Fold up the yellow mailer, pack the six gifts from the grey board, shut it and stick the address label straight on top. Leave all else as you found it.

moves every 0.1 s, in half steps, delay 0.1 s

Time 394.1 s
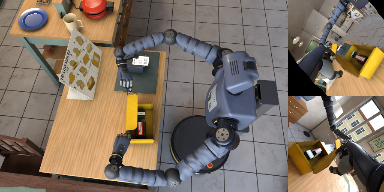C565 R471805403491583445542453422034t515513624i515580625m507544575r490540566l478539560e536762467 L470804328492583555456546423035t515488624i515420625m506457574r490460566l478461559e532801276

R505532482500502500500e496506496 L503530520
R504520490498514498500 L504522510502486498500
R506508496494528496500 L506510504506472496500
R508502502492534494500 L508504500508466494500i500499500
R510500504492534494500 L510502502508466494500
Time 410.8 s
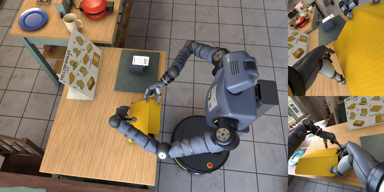C565 R508818390485559421404509525034t515513624i515581625m507544575r490541566l478539560e576815488 L470843375517598499495500400071t515512623i515396624m506456574r490459566l479461559e523807311

R504510500503500518500 L504498502500502500500
R506514502507502528500i499499500 L506498502500504500500
R506516502510502534500
R504516500508502536500i499499500
R496518500506502536500
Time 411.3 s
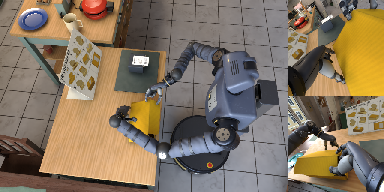C565 R508821390472558424404488526034t515513624i515581625m507544575r490541566l478539560e585821487 L471843375517598499493500400071t515512623i515396624m506456574r490459566l479461559e523807311

R488522501506502532500t500499500i500499500e537528488
R482526501503502522500t499500500
R478528501500500510500
R474526501500500498500
R476524503500500492500t498501500
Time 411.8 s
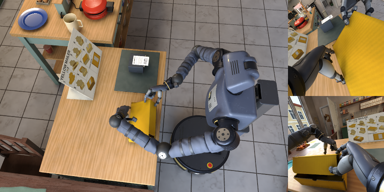C565 R505826390461554425408469526035t516512624i515580625m507544575r490541566l478539560e590826485 L471843375517598499493500400071t515512623i515396624m506456574r490459566l479461559e523807311

hold
hold
R496504500t497503500i500499500
Rt497504500
hold
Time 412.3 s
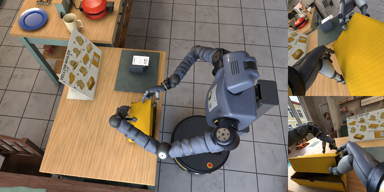C565 R502828390463555425407472526037t516511624i515580625m507544575r490541566l478539560e589825485 L471843375517598499493500400071t515512623i515396624m506456574r490459566l479461559e523807311

Rt497505500
L498502500
R498502502
Rt497505499
Ri501499500
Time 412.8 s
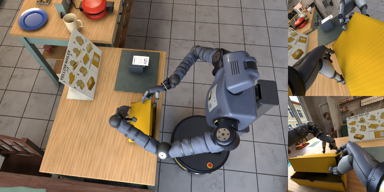C565 R502828390463555425407472526036t515512625i515581625m507544575r490541566l478539560e589825485 L470843375517598499493500400071t515512623i515396624m506456574r490459566l479461559e523807311

hold
hold
R502516500502500510500t498505500i500498500
R508528500503500520500
R518532497503500520500i499498500
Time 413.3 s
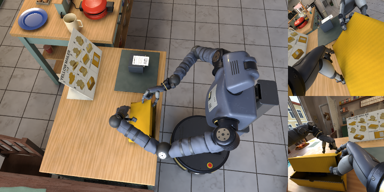C565 R503830390460554426409467525035t514513624i516581626m507544575r490541566l478539560e593828483 L470843375517598499493500400071t515512623i515396624m506456574r490459566l479461559e523807311

R522526497501500516500
R514516497 Li501498499
R506506498500500504500i499494500
Rt500504500i499492500
hold
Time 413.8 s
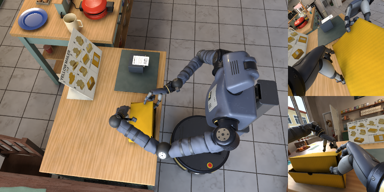C565 R506834390455550426413458525036t513514624i515585626m507544575r490541566l478539560e600832480 L470843375517598499493500400071t515512623i515397625m506456574r490459566l479461559e523807311

R502502500500500498500t501503500i500490499 Li500496499
R502498500505494488500 Li500495498
R502496502511486477500t502503500i501490499
R500492504513484471500i501491499 Li500499500
R500494504515484469500e426420548
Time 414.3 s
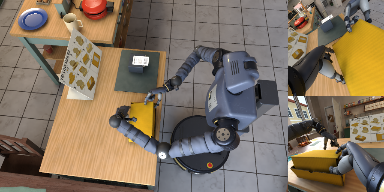C565 R506833390468560427406469516034t515513625i515580625m507544575r490541566l478539560e590823488 L470843375517598499493500400073t515512623i515393623m506456574r490459566l479461559e523807311

R502492502515482471500i500493500
R504494502515482471500t500502499
R510506502511480471500t500499500
R514516503507480472500t500497500i499496500
R512524505503482478500
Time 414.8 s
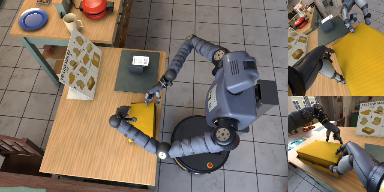C565 R509834391494572431400491499031t515515624i516578625m507544575r490541566l478539560e578808494 L470843375517598499493500400072t515512623i515394623m506456574r490459566l479461559e523807311

R510528504501486486500i499498500
R508532502502492500500
R506532498503496512500i499500500
R504522498503498512500
Ri499502500
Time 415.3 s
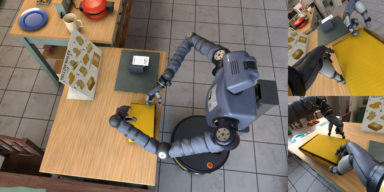C565 R511840392500573432401491490032t515513624i515577625m507544575r490541566l478539560e578805495 L471843375517599499493500400072t515512623i515394623m506456574r490459566l479461559e523807311

Ri499502500
hold
R500510498i498503500 L496498500i501501500
R500488498i498504500 L490484500
R498464502502496496500 L486464501
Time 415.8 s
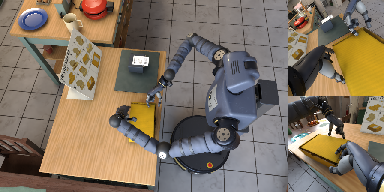C565 R511840392500574432401491490033t515513624i516578625m507544575r490541566l478539560e578805496 L470843375517598499493500400072t515512623i515395624m506456574r490459566l479461559e523807311

R493448512506484498500 L490442498e484468495
R493452526510470498500 L504428494t500496501i499505502
R494464532512464497500i501500500 L523436477500498504500
R494476534512464497500 L540456460500498506500t500493501i499509501
R492482532512462497500 L554480447500498506500t500493500i500505500
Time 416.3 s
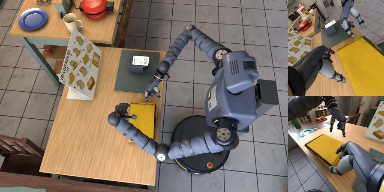C565 R510830399518579441406496466034t515513624i515581625m507544575r490541566l478539560e572788500 L473827371515599499494500400063t515507624i515402626m506456574r490459566l479461559e521803304

R491484530512462497500 L561494443500496506500t500491500i500506500
R493486530510462498500 L563500441500496508500t500488500i500511500
R495488530510462498500 L563500439500498508500t500496501i500505501
R496486532512462499500 L561500439500498506500t501487500i501513500m500500498r500500498l500500498
R496486532512462499500 L561500437500496506500t500494500i500504500m500500501r500500501l500501500
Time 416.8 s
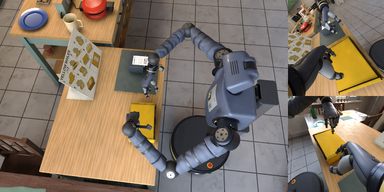C565 R509826408537584460424502435035t515513624i515581625m507544575r490541566l478539560e568785498 L489826355507600500497500400044t515494625i515414626m506456574r490459565l479461559e534811283

R496490532512462501500 L561500437500496506500t500492499i500507499m500500501l500500501
R495492530512462501500e471488483 L561500439500498508500t500491500i500511500m500500501r500500501l500500501
R496492532512462503500e471484483 L554500449500498506500t500490500i500511500
R496492532512462503500 L540502462500498504500t500490500i500512500
R496494532510462504500 L523502479t500491500
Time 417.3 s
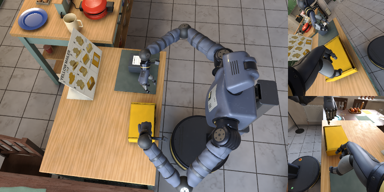C565 R508824417544588481448508415035t515513624i515581625m507544575r490541566l478539560e562783495 L502826342500600500500500400023t515480625i515428626m506457574r490459566l479461560e546812267

R496496532510462504500 Lt500495499i501509498m500500499
R496498532510464506500 Lt501487496i502516495m500500497r500500497l500500498
R498498532510464506500 Lt500499500i500502500m500500501r499500500l501500500
R500496532510462508500 Lt500494499i500504499m500500499r500500499l500500499
R500496532510462508500 Lt499505502i499491503m500500502r500500502l500500501
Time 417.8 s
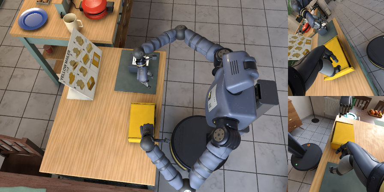C565 R507823427543590505479515403035t515513624i515581625m507544575r490541566l478539560e556781490 L504826340500600500500500400006t516470623i516441624m506457573r490460565l479461559e549812264

R498498532510464508500 Li499493501
R498500534510464508500
R500500534508462510500e490482494
R500500532508462510500
R502498532506464510500
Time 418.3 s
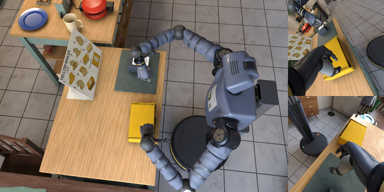C565 R506823437530592525511523403035t515513624i515581625m507544575r490541566l478539560e553778488 L504826340500600500500500400013t515473624i515434625m506457575r490460566l479461559e549812264

R502498532506464510500t500499500
R502498534506464510500
R502498532504462510500
R502498534505462512500
R502498536503464512500
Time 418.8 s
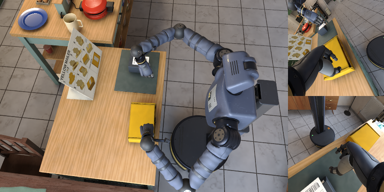C565 R506822446510592537541530414035t515512624i515581625m507544575r490541566l478539560e553776489 L504826340500600500500500400013t515473625i515434625m506457575r490460566l479461559e549812264

R502498536502464510500
R502498536502462510500
R502498536501462512500
R502496536501464512500e525490521
R502496538501464512500e525488521
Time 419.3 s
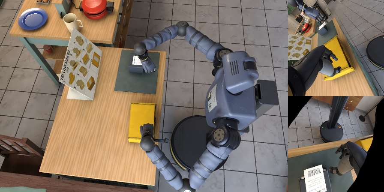C565 R505822457484591537566538435035t515512624i515581625m507544575r490541566l478539560e559774494 L504826340500600500500500400013t515473625i515434625m506457575r490460566l479461559e549812264

R502496538499464512500i500501500
R500496538498464510500
R498494538499464512500
R500496536497462512500
R502496538497462512500
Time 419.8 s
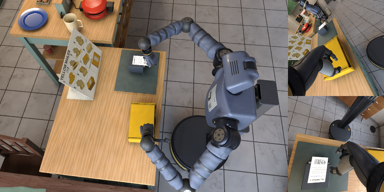C565 R504820465465589528578545457036t515512624i515582625m507544575r490541566l478539560e565773498 L504826340500600500500500400013t515473625i515434625m506457575r490460566l479461559e549812264

R500496538499464512500
R498496538498464510500
R498496540496462510500
R498496538496466510500
R499496524498480508500
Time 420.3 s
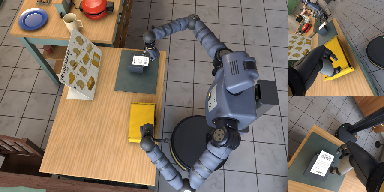C565 R503819475449585510584552484036t515512624i515582625m507544575r490541566l478539560e574772504 L504826340500600500500500400013t515473625i515434625m506457575r490460566l479461559e549812264

hold
hold
hold
hold
R502500500
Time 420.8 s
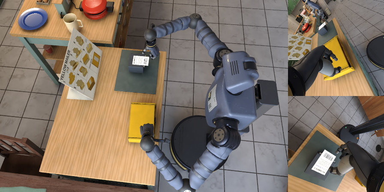C565 R503819477446584507583554489036t515512624i515582625m507544575r490541566l478539560e577772505 L504826340500600500500500400013t515473625i515434625m506457575r490460566l479461559e549812264

R502502500
R502502500500498500500
hold
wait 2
Rt500497501i501504501m499500504
Rt500490501i503509502m498504522
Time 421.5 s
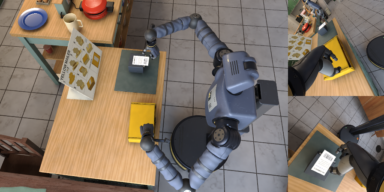C565 R503819477446584507583554489036t515512624i515582625m507544575r490541566l478539560e577772505 L504826340500600500500500400013t515473625i515434625m506457575r490460566l479461559e549812264

Rt500482500i505517500m498528543
Rt500480498i504515499m501551542
Ri503512498m502551525
Ri504507498m501535506
Rm500517500
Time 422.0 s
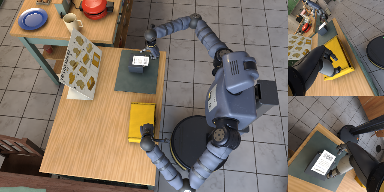C565 R503819477446584507583554489091t515490624i521602625m506590625r490541566l478539560e577772505 L504826340500600500500500400013t515473625i515434625m506457575r490460566l479461559e549812264

hold
R500502500t500503501i500493501m500495500
R500514500t500508501i500491501m500494500
R500526502t500511501i500489501m500492500
R500532504t500512500i500487500m500488500
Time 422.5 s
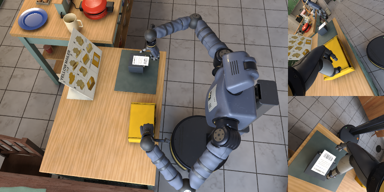C565 R503821477446584507583554489090t515494625i523597625m506600625r490541566l478539560e578773505 L504826340500600500500500400013t515473625i515434625m506457575r490460566l479461559e549812264

R500534504t500511500m500487500
R500542502t500512500i500494500m500488500e502508500
R498550502t500506500i500494500m500495500e502510500
R498552502t500505500m500495500e498510498
R496548502t500506500i500495500l501500499
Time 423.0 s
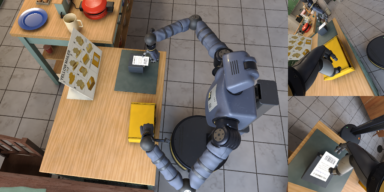C565 R503831478446584507583554489060t515510625i523585625m506585625r490541566l478539560e578775505 L504826340500600500500500400013t515473625i515434625m506457575r490460566l479461559e549812264

R486530503t500502500i500499500m500498500l501500500
R474514503t500506499i500497500m500497499l500500499
R470500503t500498500i500501500m501500500l500500501
R476490501m500501500
R484482501
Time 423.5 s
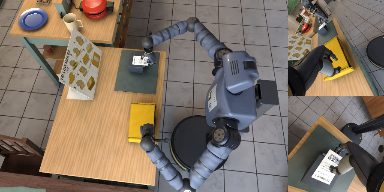C565 R498838478446584507583554489050t515515624i523580625m506581625r490541566l479539559e574778503 L504826340500600500500500400013t515473625i515434625m506457575r490460566l479461559e549812264

R490478500
R492476500
R492478500t500504500i500496500m500496500
R500492500t500505500i500495500m500495500
R512506497t500509500i500492500m500492500
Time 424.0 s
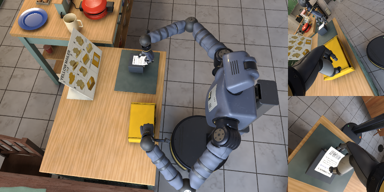C565 R495833479446584507583554489054t515513625i523581625m506581625r490541566l479539560e572776502 L504826340500600500500500400013t515473625i515434625m506457575r490460566l479461559e549812264

R520512497t500511500i500488500m500489500
R520512499t500504500i500496500m500496500
R518510499t500504500i500496500m500496500
R516510499t500504500i500496500m500496500
R512506499i500496500
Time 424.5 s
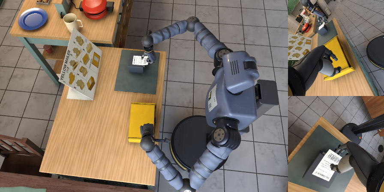C565 R499835478446584507583554489033t515523625i523570625m506571625r490541566l479539560e575777504 L504826340500600500500500400013t515473625i515434625m506457575r490460566l479461559e549812264

R506504500t500505500i500496500m500496500
Rt500505500i500496500m500496500
Rt500505500i500496500m500496500
Rt500505500i500496500m500496500
Rt500505500i500496500m500496500
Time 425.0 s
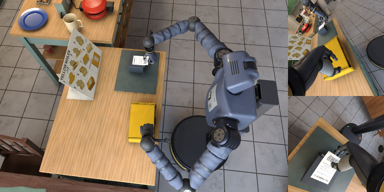C565 R501836478446584507583554489018t515530625i523563625m506564625r490541566l479539560e576777504 L504826340500600500500500400013t515473625i515434625m506457575r490460566l479461559e549812264

Rt500505500i500496500m500496500
Rt500505500i500495500m500495500
Rt500505500i500495500m500495500
Rt500505500i500495500m500495500
Rt500505500i500495500m500495500
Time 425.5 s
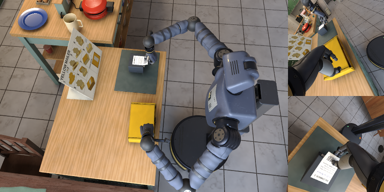C565 R501836478446584507583554489004t515538625i524556625m506557625r490541566l479539560e576777504 L504826340500600500500500400013t515473625i515434625m506457575r490460566l479461559e549812264

Rt500501499m500495500
Rt500509497i499497499m500498499l500500499
Rt502522491i498492496m500494495r500500498l500500497
Rt504532484i497487493m499489492r500500497
Rt504533483i497486493m499487492l501500497
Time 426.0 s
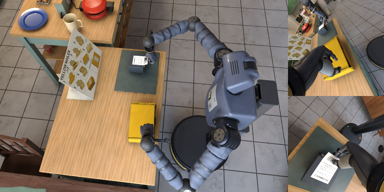C565 R500836478446584507583555489000t515541624i524553625m507553625r491541564l479539558e576777504 L504826340500600500500500400013t515473625i515434625m506457575r490460566l479461559e549812264

Rt504531484r499500497l501501497
Rr499500497
Rr500500497l500500498
R502500502r500501497l500500498
R498492502
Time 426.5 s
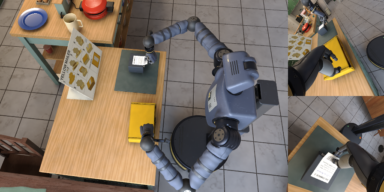C565 R500836478446584507583555489000t516542624i526552625m509553624r490540560l479540555e576777504 L504826340500600500500500400013t515473625i515434625m506457575r490460566l479461559e549812264

R490480502r500501497l500501498
R486470505
R482466505
R478466505t504531484r500501499l500501499
R474466503
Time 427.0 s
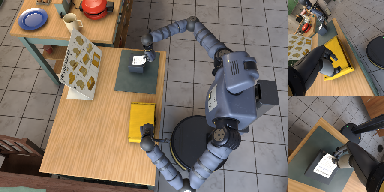C565 R497829479446584507583554489000t516542624i526551624m509552624r490542557l478541552e573775503 L504826340500600500500500400013t515473625i515434625m506457575r490460566l479461559e549812264

R474462503
R474458503
R474456503
R472452501e475474487
R474446501e473470485
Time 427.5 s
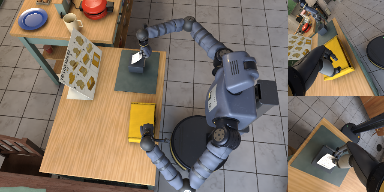C565 R491820480446584507583554489000t516542624i526552624m509552624r490542556l478542551e568773500 L504826340500600500500500400013t515473625i515434625m506457575r490460566l479461559e549812264

R478442505
R488442503
R496450502
R500470502
Rt505531484i494487494r499501499
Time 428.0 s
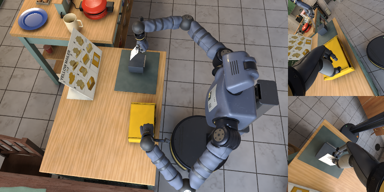C565 R486804480446584506583554489000t516542624i526552624m509552624r490542556l478542551e563766497 L504826340500600500500500400013t515473625i515434625m506457575r490460566l479461559e549812264

R500500500
hold
R500498496500502500500
R501498480502514502500t505530484i497484493
R502498462502528502500
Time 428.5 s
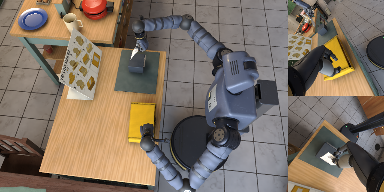C565 R486804480446584508583554488000t516543624i522553625m509552624r490543556l478542551e562766497 L504826340500600500500500400013t515473625i515434625m506457575r490460566l479461559e549812264

R502500452502536502500
R500498450502538502500
R500500450502538504500
R500500452502538504500
R502498452502538504500
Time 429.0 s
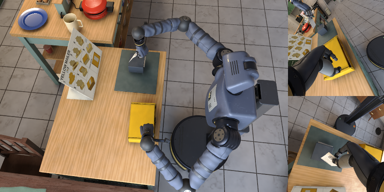C565 R486804469449582525575557465000t516543624i518552625m508552623r490543556l478542551e559766494 L504826340500600500500500400013t515473625i515434625m506457575r490460566l479461559e549812264

R500498448502536502500
R500500450500536502500t505531484i502484492e479494481
R498500452500538504500
R500498454502538504500
R500498454502536502500
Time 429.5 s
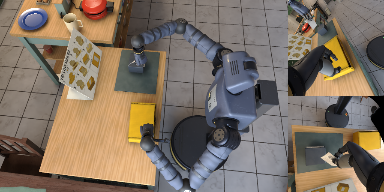C565 R486803455460580545554560441000t516543624i518552625m508552623r490543556l478542551e551765488 L504826340500600500500500400013t515473625i515434625m506457575r490460566l479461559e549812264

R500500454502536502500
R500502454502538502500
R500500454504538502500t504531484
R500500454504538502500
R500500452502538502500
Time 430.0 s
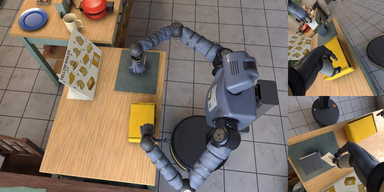C565 R487803443477578558530562428000t516543624i518552625m508552623r490543556l478542551e545765480 L504826340500600500500500400013t515473625i515434625m506457575r490460566l479461559e549812264

R500500452502536502500
R498500454504536500500
R498502456504538500500e476492463
R498504454504538500500t503531484m497488494e478490463
R498502454504536500500
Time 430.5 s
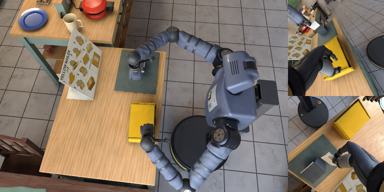C565 R487804431499576565504565424000t516543624i518552625m508552623r490543556l478542551e538764470 L504826340500600500500500400013t515473625i515434625m506457575r490460566l479461559e549812264

R496500454504536502500
R496504456502538502500e482480465
R496506458502538500500e482478463
R498506458502536500500
R498506456504536500500
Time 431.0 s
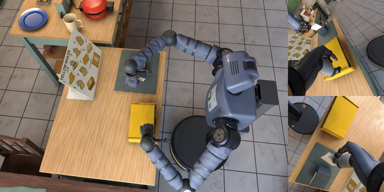C565 R487805419522574564478567429000t515543624i518552625m507552624r490543556l478542551e533761460 L504826340500600500500500400013t515473625i515434625m506457575r490460566l479461559e549812264

R498504456504538498500t502531484i501483492
R498506456504538498500
R500508456502536498500i500485493
R500510458502536498500t499531483i498491496m497487492
R498510458502538498500i497493497m497486492
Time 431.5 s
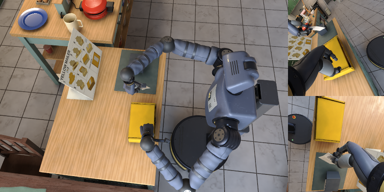C565 R487806408542572556459570442000t517542624i525551625m508552624r490543556l478542551e530762452 L504826340500600500500500400013t515473625i515434625m506457575r490460566l479461559e549812264

R496510458502538498500
R498510458502536498500t499530484i497490496
R500510458502536498500i497488495m498488493e492500466
R502510458502536498500
R502510460502538498500t500529485i497487494m500490495
